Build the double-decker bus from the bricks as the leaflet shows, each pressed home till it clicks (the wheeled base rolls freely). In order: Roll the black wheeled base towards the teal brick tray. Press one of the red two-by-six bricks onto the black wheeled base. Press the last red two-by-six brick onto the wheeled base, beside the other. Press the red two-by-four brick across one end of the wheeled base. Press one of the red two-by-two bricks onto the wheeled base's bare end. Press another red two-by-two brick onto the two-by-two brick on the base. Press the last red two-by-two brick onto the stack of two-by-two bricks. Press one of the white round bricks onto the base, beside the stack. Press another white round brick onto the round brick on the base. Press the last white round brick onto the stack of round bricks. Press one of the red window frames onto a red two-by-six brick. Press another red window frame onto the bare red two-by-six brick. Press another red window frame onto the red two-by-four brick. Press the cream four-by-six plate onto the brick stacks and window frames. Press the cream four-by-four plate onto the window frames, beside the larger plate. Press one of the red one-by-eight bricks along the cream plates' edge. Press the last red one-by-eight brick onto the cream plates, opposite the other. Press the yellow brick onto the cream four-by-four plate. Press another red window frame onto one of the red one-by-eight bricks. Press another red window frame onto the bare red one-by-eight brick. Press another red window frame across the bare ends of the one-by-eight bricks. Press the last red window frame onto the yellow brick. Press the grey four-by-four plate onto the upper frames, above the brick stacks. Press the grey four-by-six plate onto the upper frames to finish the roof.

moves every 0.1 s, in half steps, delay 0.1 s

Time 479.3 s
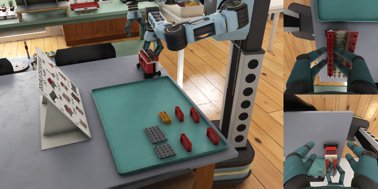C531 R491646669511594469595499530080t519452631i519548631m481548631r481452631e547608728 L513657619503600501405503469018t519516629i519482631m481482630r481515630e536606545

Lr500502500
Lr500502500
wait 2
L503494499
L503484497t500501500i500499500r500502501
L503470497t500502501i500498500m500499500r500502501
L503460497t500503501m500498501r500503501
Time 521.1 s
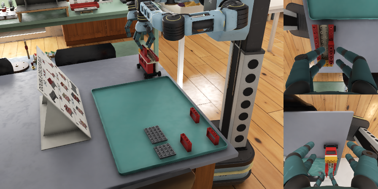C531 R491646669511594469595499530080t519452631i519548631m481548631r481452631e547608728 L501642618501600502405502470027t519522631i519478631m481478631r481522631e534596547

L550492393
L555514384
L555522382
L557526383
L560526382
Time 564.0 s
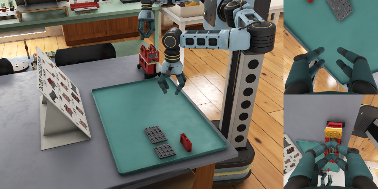C531 R505636633490593464594521529000t519497631i519507631m481507631r481496631e540609720 L530651510502600501403502525030t518523631i519477631m481477631r481523631e603587491

R541492438486498540500 L523520368497452501500
R541494438486500540500 L524520368497452501500
R541494439486500540500 L525522371497450501500
R539492443487500538500 L526524374497450501500
R534492449488500536500 L526530380498452499500
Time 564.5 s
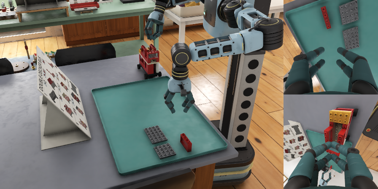C531 R512634620466583456584548526000t519497631i519507631m481507631r481496631e540612717 L534655483501600502400501491030t518523631i519477631m481477631r481523631e609585491

R530500459489500530500 L521538400497462501500
R523508469491498525500 L514546425497474501500
R515512482493498516500 L509548456
R508512493 L505542480
R504508500 L502530496
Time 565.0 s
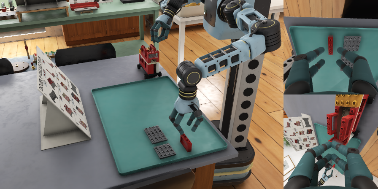C531 R517634611450571451572566523000t519497631i519507631m481507631r481496631e539617713 L538663464501600502406501466030t518523631i519477631m481477631r481523631e606587491

hold
L501504503498500499500
hold
R501500503 L501498503
hold
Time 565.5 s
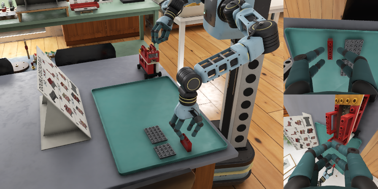C531 R517635611449570450571567522000t519497631i519507631m481507631r481496631e540618713 L538667463501600501406501466030t518523631i519477631m481477631r481523631e605588491

hold
hold
R500500504 L500498504
L499498506
hold
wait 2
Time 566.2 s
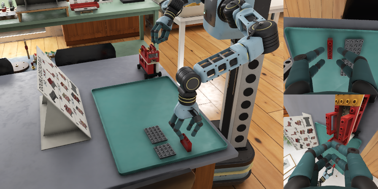C531 R517636611449570450571567522000t519497631i519507631m481507631r481496631e540618713 L538667463501600501406501466030t518523631i519477631m481477631r481523631e605588491

hold
L508506497
L512516492499500502500
L511524490
L508528493
L503526497
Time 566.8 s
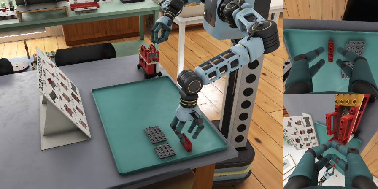C531 R517636611449570450571567522000t519497631i519507631m481507631r481496631e540618713 L539670462501600501406501466030t518523631i519477631m481477631r481523631e605588491

L500522500
hold
hold
hold
hold
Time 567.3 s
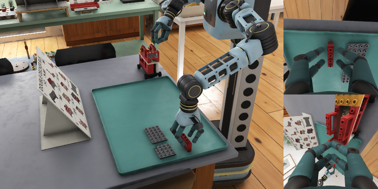C531 R517636611449570450571567522000t519497631i519507631m481507631r481496631e540618713 L539673461501600500406501466030t518523631i519477631m481477631r481523631e604589491

L502500505
Lt500496500i500504500m500505500r500496500
hold
L503498503t500496500i500504500
Lt500496500i500504500m500505500r500496500
Lt500496500i500504500m500505500r500496500
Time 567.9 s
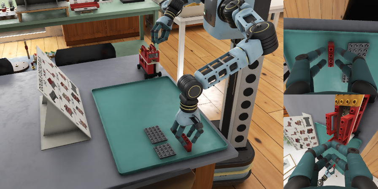C531 R517636611449570450571567522000t519497631i519507631m481507631r481496631e540618713 L539674462501600500406501466022t518519631i519481631m481481631r481520631e604589491

Lt500496500i500504500
Lt500496500i500504500m500505500r500496500
Lt500496500i500504500m500505500r500496500
Lt500496500i500504500
Lt500496498i500507497m500508497r500493498
Lt500487494i500521490m500521489r500479490
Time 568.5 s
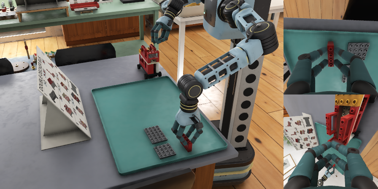C531 R517636611449570450571567522000t519497631i519507631m481507631r481496631e540618713 L539673462501600500406501466013t518514631i519485631m481486632r481515631e604589491

Lt500479488i500533480m500533479r500468481
Lt500478487i500534478m500534477r500466478
Lt500479488m500533478r500467479
hold
hold
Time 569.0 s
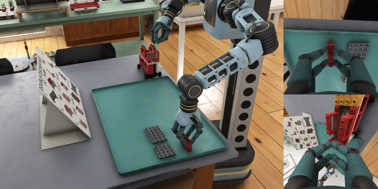C531 R517636611449570450571567522000t519497631i519507631m481507631r481496631e540618713 L539674462501600500406501466009t518512629i519487630m481488631r481513630e604589491

R502500505502504501500
R501504507506508505500
R502506510509512509500
R502508510510514511500
R502510510
R501512507
